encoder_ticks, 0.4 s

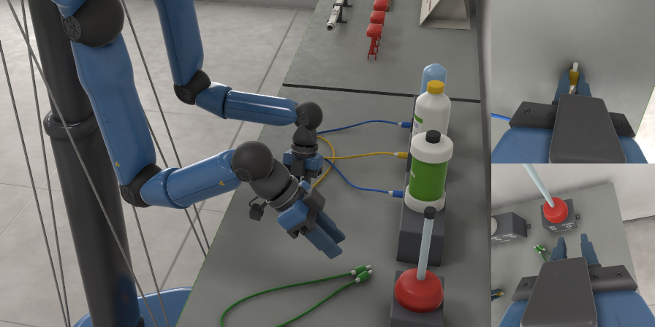R joints 20 5 121 13 -84 -16, 558 -337 1055, 68 -1 -73, -1 -100 0, 30. L joints -9 -1 92 16 -91 -91, 414 102 815, -5 -27 -96, -99 17 0, 16. Torso joints 759. Base. Camera 663 -1331 1909, -22 80 -56, 97 24 -3
2277,2102,3422,2198,1089,1866,30,1947,2035,3100,2230,1007,1016,16,759,0,0,2048

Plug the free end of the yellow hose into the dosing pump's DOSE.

2278,2102,3422,2198,1089,1866,30,1947,2040,3151,2231,953,1032,0,759,0,0,2048
